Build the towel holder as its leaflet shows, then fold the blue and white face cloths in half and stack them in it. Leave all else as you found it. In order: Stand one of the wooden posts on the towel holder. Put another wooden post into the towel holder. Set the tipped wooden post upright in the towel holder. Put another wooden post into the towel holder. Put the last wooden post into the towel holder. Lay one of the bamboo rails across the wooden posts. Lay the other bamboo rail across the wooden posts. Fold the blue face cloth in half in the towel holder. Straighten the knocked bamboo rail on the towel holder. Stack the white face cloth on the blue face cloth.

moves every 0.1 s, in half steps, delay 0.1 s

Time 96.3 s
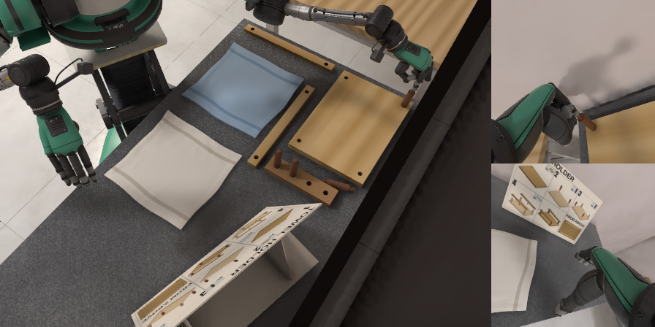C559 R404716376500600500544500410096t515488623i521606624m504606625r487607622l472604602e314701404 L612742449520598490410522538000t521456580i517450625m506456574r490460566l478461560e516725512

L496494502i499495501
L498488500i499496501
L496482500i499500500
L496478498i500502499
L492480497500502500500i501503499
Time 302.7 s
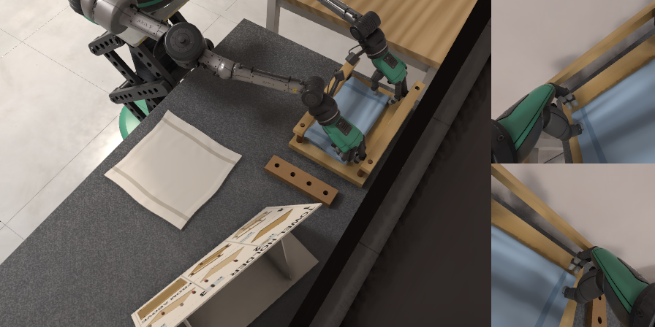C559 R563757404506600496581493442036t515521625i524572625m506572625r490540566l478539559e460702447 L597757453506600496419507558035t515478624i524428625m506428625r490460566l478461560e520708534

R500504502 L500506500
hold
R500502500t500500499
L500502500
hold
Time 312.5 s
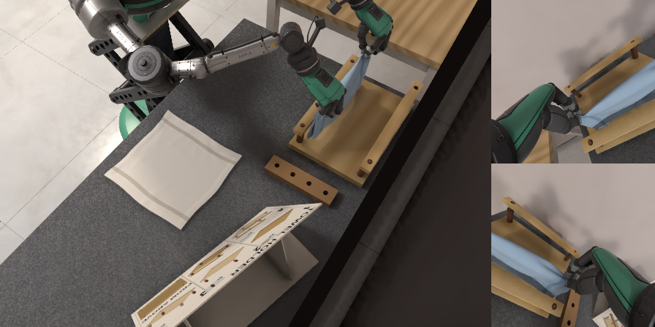C559 R546725416503600498581496442001t515536626i525551626m507554626r490543556l478542551e442699426 L580725465503600498419503558000t516466625i525452625m506452625r490457556l478458551e529710553

R506498496498500498500 L508498495498500498500
R515498489498500494500 L515498489498500496500
R523500482495500492500 L523498482496500494500
R527502478493500492500 L529498480493500492500
R532502476493500490500 L533496478493500490500
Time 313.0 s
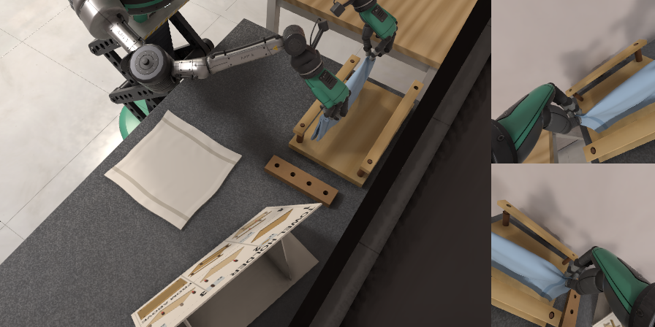C559 R551725412507600495581491442001t515536626i525551626m507554626r490543556l478542551e444699427 L585725461507600495419508558000t516466625i525451625m506452625r490457556l478458551e528708550

R534500476493500490500 L534496476493500488500
R536500473491500489500 L536496473491500489500
R536500475491500489500 L536498475491500489500
R536500473491500489500 L534498476491500489500
R536500473491500489500 L534500476491500489500
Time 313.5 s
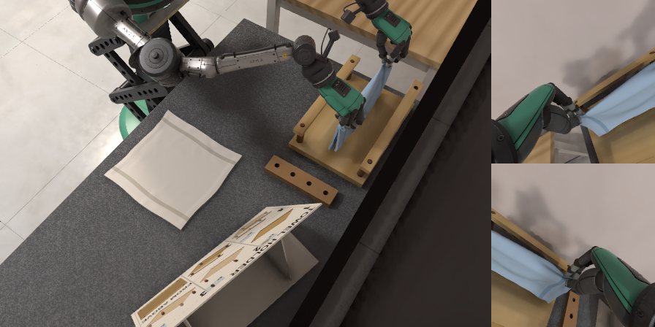C559 R561725406516598489580481443001t515536626i525551626m507554626r490543556l478542551e449697432 L594724455516598489420519557000t516465625i525451625m506452625r490457556l478458551e527706545

R534502474491500487500 L534500474491500489500
R532502476491500489500 L532502476493500488500
R529502480493500490500 L529500478493500490500
R525500484493500490500 L525500482493500490500
R517502489 L517500487
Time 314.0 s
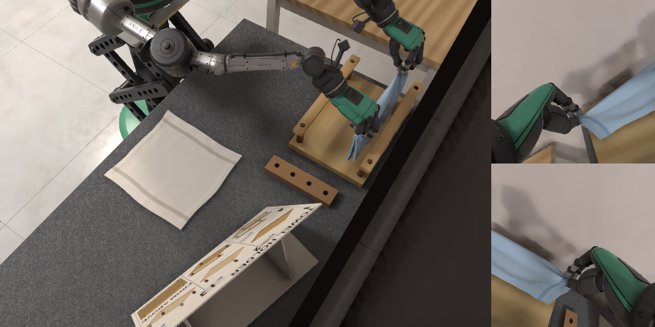C559 R569726400525595483578470445001t515537626i525551626m507554627r490543556l478542551e455696438 L603724448524596483422529556000t516465625i525451625m506452625r490457556l478458551e525702539

R513502491496500494500 L511500491496500494500i497506498
hold
hold
R500498500
hold
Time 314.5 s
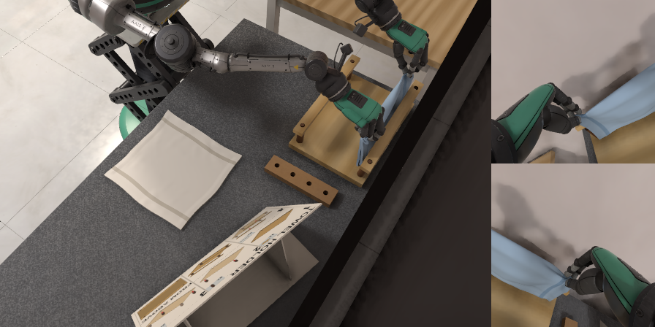C559 R571726398527594481577467445001t515537626i525551626m507554627r490543556l478542551e456695440 L605725447526595481423532555000t515465625i524450625m506452625r490457556l478458551e524702538

hold
hold
hold
hold
hold
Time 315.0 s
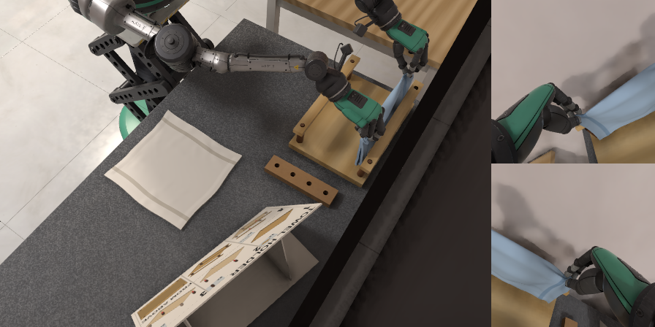C559 R571726398527594481577467445001t515537626i525551626m507554627r490543556l478542551e456695440 L605725447526595481423532555000t515465625i524450626m506452625r490457556l478458551e524702538

hold
hold
hold
hold
hold
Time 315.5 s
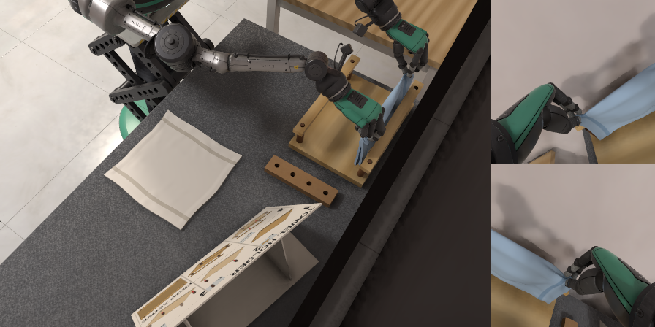C559 R571726398527594481577467445001t515537626i525551626m507554627r490543556l478542551e456695440 L605725447526595481423532555000t515465625i524450626m506452625r490457556l478458551e524702538

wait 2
R500506498 L500502500
R502512498 L500506500
R502518500 L498512500
R502520502 L498514500
R496520502500502502500 L494514504502500502500
